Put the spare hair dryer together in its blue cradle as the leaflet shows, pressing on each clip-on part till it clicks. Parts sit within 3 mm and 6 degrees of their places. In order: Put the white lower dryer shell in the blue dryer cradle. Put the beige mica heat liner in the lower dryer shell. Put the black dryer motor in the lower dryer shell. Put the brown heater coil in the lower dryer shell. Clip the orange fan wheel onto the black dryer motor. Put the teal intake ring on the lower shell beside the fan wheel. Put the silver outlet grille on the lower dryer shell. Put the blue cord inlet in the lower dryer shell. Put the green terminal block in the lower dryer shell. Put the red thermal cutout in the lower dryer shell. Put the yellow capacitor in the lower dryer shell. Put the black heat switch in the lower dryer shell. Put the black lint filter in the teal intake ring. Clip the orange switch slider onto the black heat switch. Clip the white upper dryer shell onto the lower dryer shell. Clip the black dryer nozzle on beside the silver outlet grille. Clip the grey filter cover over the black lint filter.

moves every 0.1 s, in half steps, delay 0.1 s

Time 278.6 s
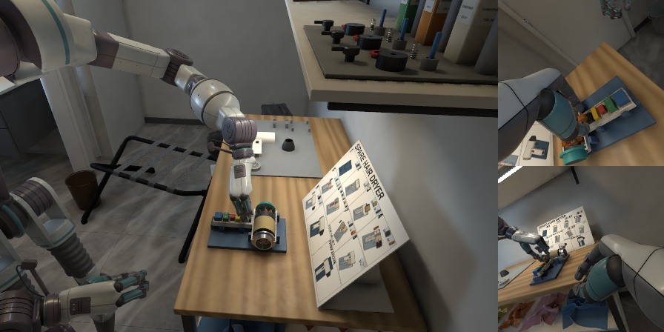C534 R433664368540549577591475469006t522545653i530571655m506571654e285630287 L499662425521598500502499600011t521465653i523419655m509448590e430585542

Lm500499502
L500498500m500498501
L500488500
L501474503
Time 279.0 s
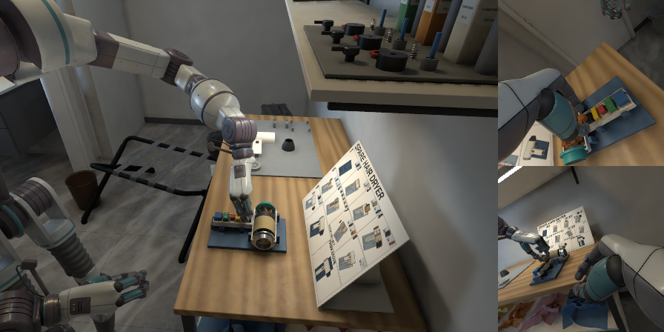C534 R433664368540549577591475469006t522545653i530571655m506571654e285630287 L499661425521598500502499600012t521465653i523419655m509446593e430584542

L502458513500496500500
L502448532501490503500i500499500
L504452563501482505500t500504500i499496500
L508464591500474507500t500507500i499492500
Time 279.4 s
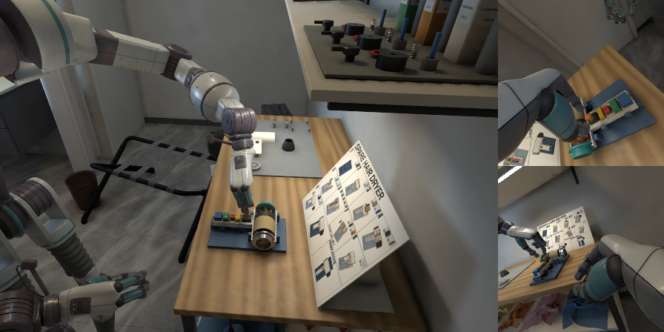C534 R433664368540549577591475469006t522545653i530571655m506571654e285630287 L500653429520598501499499600013t521465653i523419655m509445593e429579545

L511476607500468507500t501510500i499490500
L510484611501466510500t501511500i499489500
L510488611501466510500t500510500i499491500
L512492612502466508500
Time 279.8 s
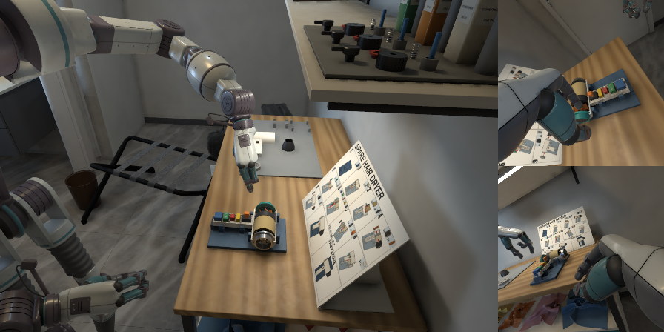C534 R433664368540549577591475469006t522545653i530571655m506571654e285630286 L501648450514599506477498597028t522475653i522408655m509445593e422559556

L512494612503466507500
L510496611501466505500
L509496613501466505500
L508498615501464505500
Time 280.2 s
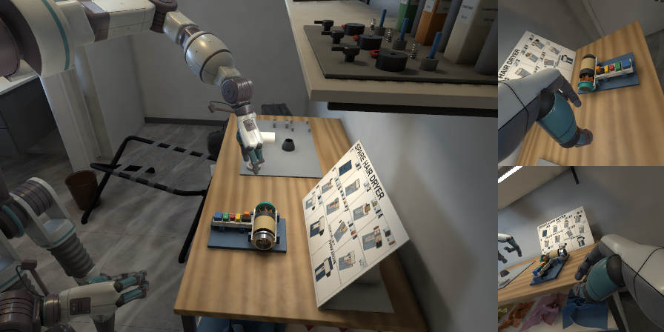C534 R433664368540549577591475469006t522545653i530571655m506571654e285630286 L503646477506599509451495587037t521481653i521403655m509445593e415532560

L509500613500464504500
L511502614501466503500e481444500
L509502613501466503500
L508502615499464502500
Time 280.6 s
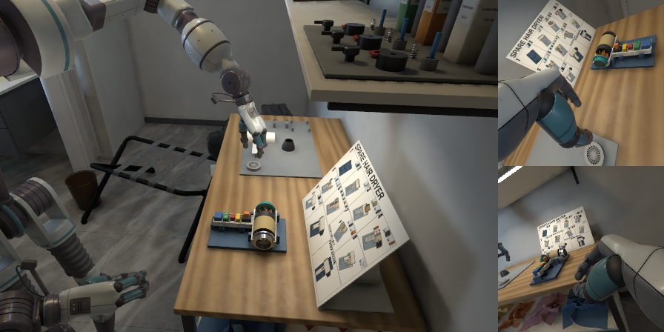C534 R433664368540549577591475469006t522545653i530571655m506571654e285630286 L505646498500599510433493574037t521481653i521403655m509445593e412521561

L508502615497464501500
L508504615498466499500
L510504616498466499500
L510506616498466496500
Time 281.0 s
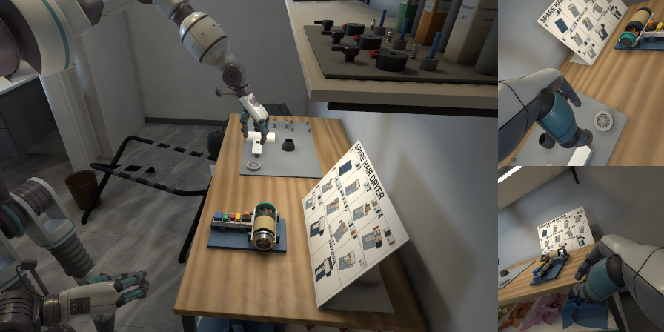C534 R433664368540549577592475469006t522545653i530571655m506571654e285630286 L506647522497600508416493554037t521481653i521403655m509445593e408515561

L510506616498466496500
L507508616498466496500
L508508615497466498500
L509512613496466495500
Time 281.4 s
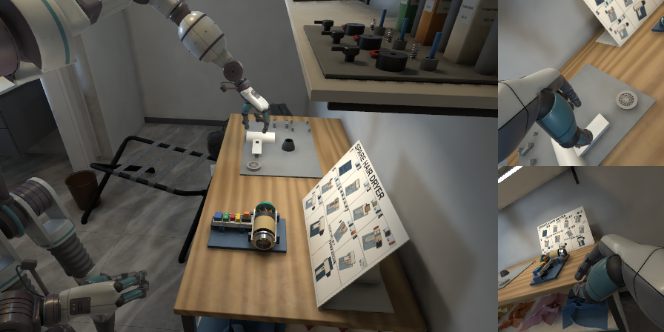C534 R433664368540549577592475469006t522545653i530571655m506571654e285630286 L508648546497600504405496532037t521481653i521403655m509445593e403516563

L508514603496470495500
L506518587498474496500
L504522563499482497500
L500524542501488498500
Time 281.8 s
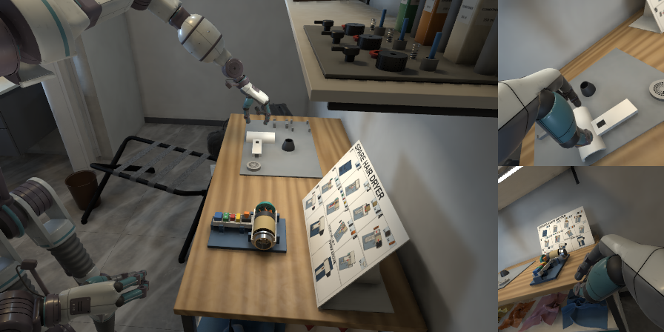C534 R433664368540549577591475469006t522545653i530571655m506571654e285630286 L510651567499600499400499510037t521481653i521403655m509445593e400521565

L501514522501494498500
hold
hold
hold
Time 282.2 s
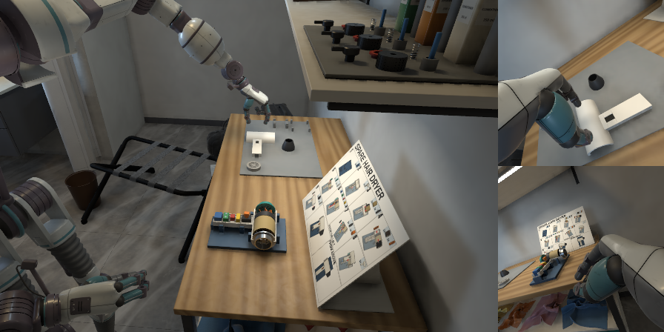C534 R433664368540549577591475469006t522545653i530571655m506571654e285630287 L511654573500600499400500504037t521481653i521403655m509445593e401524565

L501514487
L504530474
L503550460
L505558456
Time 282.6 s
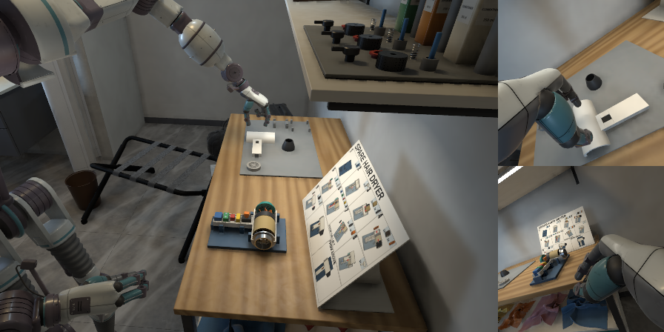C534 R433664368540549577591475469006t522545653i530571655m506571654e285630287 L511658569500600499400500504037t521481653i521403655m509445593e404526564

L504560463
L502554478
L501544491
L501534498
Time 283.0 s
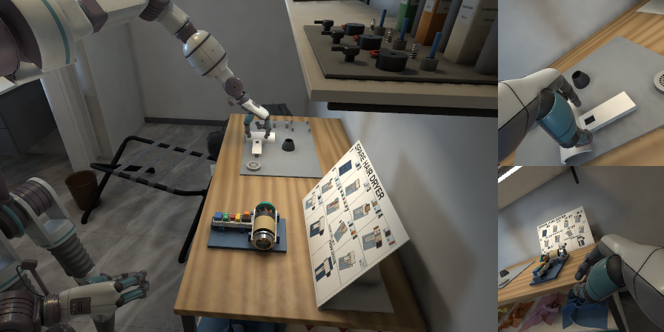C534 R433664368540549577591475469006t522545653i530571655m506571654e285630287 L511669563500600499400500504037t521481653i521403655m509445593e409531563

L499526502
L500520500
hold
hold
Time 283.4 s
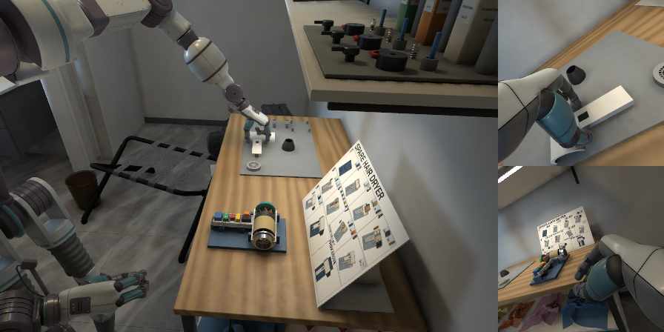C534 R433664368540549577591475469006t522545653i530571655m506571654e285630287 L511675562500600499400500504037t521481653i521403655m509445593e411536563

L499500502
hold
Lt500494500i500505500
Lt500492500i500507500
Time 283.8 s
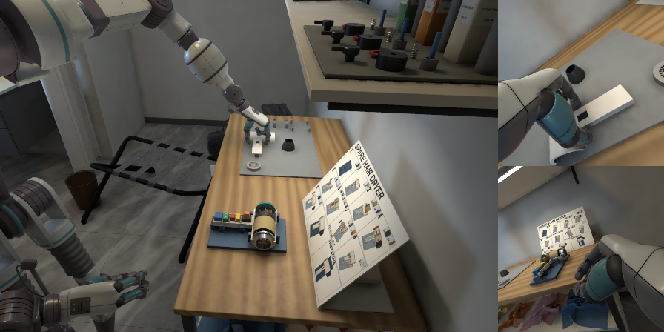C534 R433664368540549577591475469006t522545653i530571655m506571654e285630287 L511676563500600500400500504037t521481653i521403655m509445593e411536563

Li501507500
Lt500495500i501507500
Lt500496500i501507500
Lt500501500i501507500
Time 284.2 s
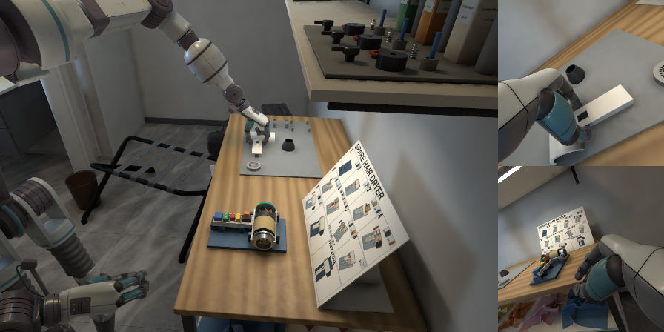C534 R433664368540549577591475469006t522545653i530571655m506571654e285630287 L511676563500600500400500504025t521474654i522412655m509445593e411536563

Lt500499499i500503499
Lt501490498i501510497m500501499
Lt502480496i503517495m500501496
Lt503474494i504523494
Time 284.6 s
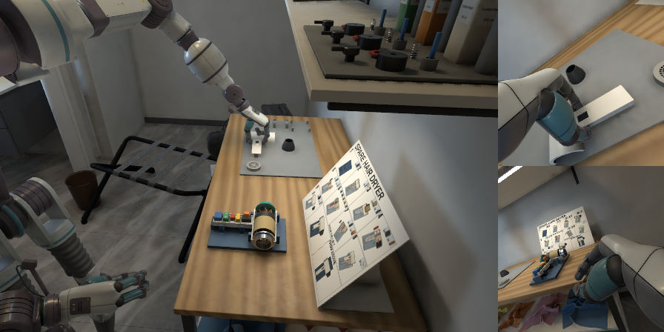C534 R433664368540549577591475469006t522545653i530571655m506571654e285630287 L511676563500600500400500504023t521474653i523415655m509445592e411536563

Lt502475494m500500496
Lm500500496
L500496500i503523493m500500496
L500488500m500500496
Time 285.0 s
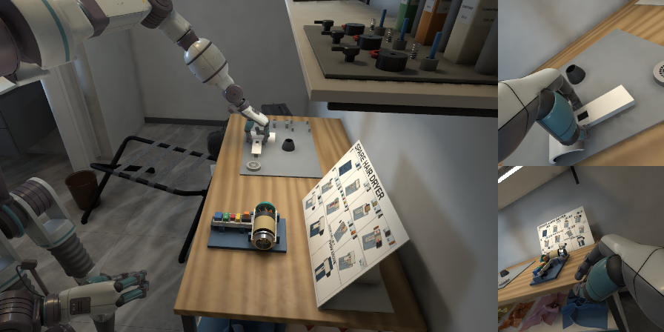C534 R433664368540549577591475469006t522545653i530571655m506571654e285630287 L511676563500600500400500504021t521472653i523416655m509446587e411536563

L500480500
L500472500t503476494m500500496
L498468499
L498466499
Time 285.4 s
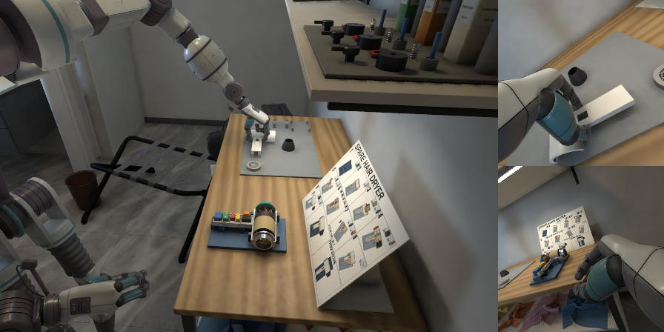C534 R433664368540549577591475469006t522545653i530571655m506571654e285630287 L512672563500600500400500504021t521472653i523416655m509446583e410533563

L501474498m500499498
L503486499
hold
hold
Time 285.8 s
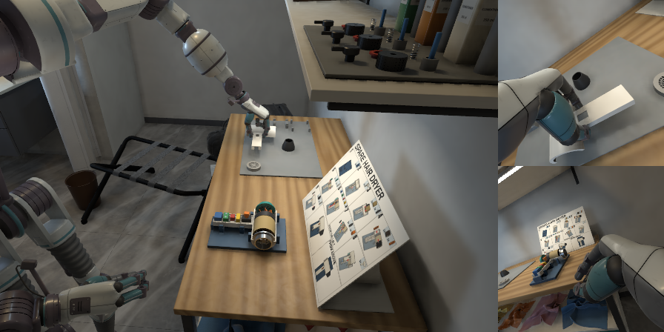C534 R433664368540549577591475469006t522545653i530571655m506571654e285630287 L511667563500600500400500504021t521472653i523416655m509445580e409528563

hold
L499484490500504500500
L498468476499508502500
L497460451499518502500
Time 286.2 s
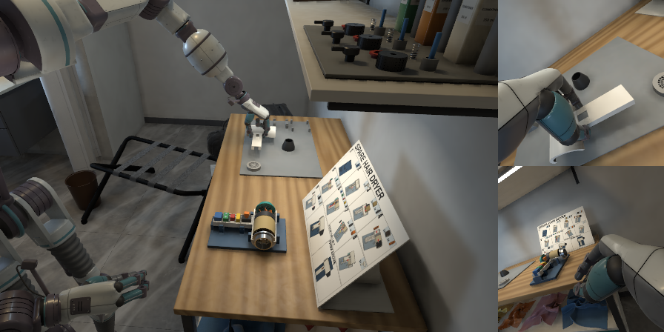C534 R433664368540549577592475469006t522545653i530571655m506571654e285630287 L511666562500600499400500505021t521472653i523416655m509445580e409528563

L496462425500526504500
L497466407500532504500
L495472399499536506500
L495476395497536505500
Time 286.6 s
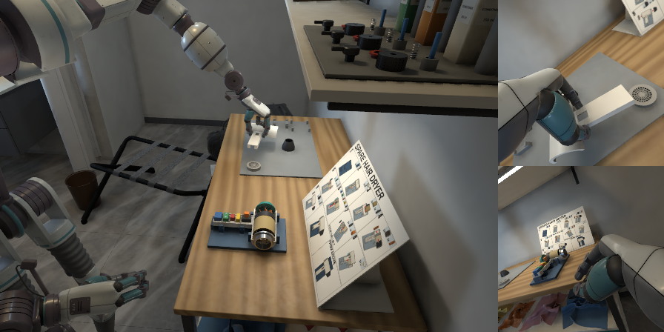C534 R433664368540549577591475469006t522545653i530571655m506571654e285630287 L510657545497600500403497526021t521472653i523416655m509445580e406524563

L496480393497536505500
L495484392498538503500
L493486391498538503500
L493488391498536503500
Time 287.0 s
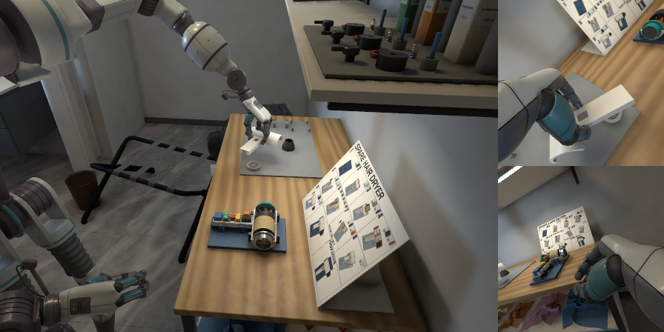C534 R433664368540549577591475469006t522545653i530571655m506571654e285630287 L509654526495600500412495547021t521472653i523416655m509445580e407526563

L490490392498536503500
L489492391499536502500
L488492392498536499500
L486494391498534499500
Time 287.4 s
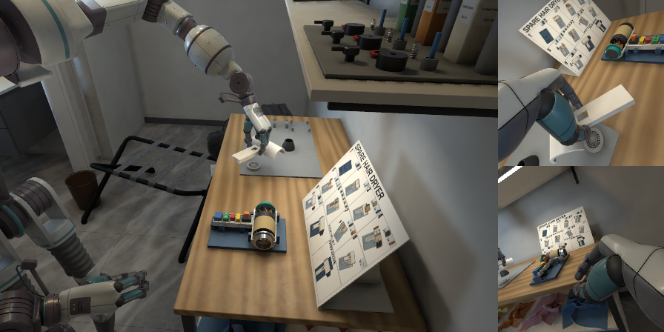C534 R433664368540549577591475469006t522545653i530571655m506571654e285630287 L507651500494600502430494571021t521472653i523416655m509445580e411533562

L488494392499534497500
L488494392498532496500
L488492392498532496500t504476494m500499499
L487490394498532496500
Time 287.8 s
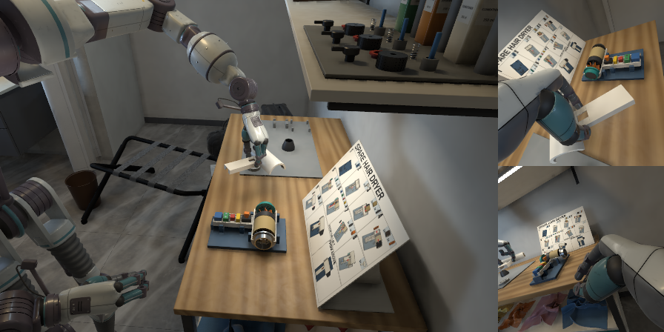C534 R433664368540549577591475469006t522545653i530571655m506571654e285630287 L504650478497600502449496586021t521472653i523416655m509445579e417542560

L489488393497534498500
L491486394497534498500
L491486394497534498500
L492486393497532498500
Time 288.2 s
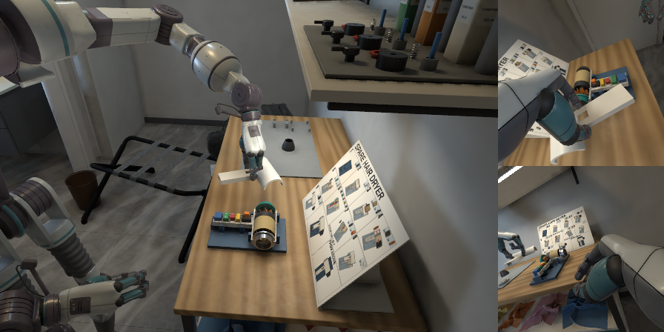C534 R433664368540549577591475469006t522545653i530571655m506571654e285630287 L503648458499600501469499595022t522472653i523416655m509444579e423552556

L492488393497532498500
L493496398498532499500
L495504406498530499500
L497520428498522499500e539548454
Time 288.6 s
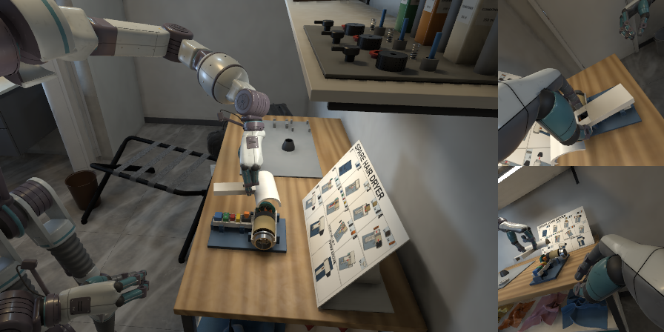C534 R433664368540549577591475469006t522545653i530571655m506571654e285630287 L501645436501600499493501600022t522472653i523416655m509444579e433566547

L496532456498514499500
L499536483
L498534496
L500518500
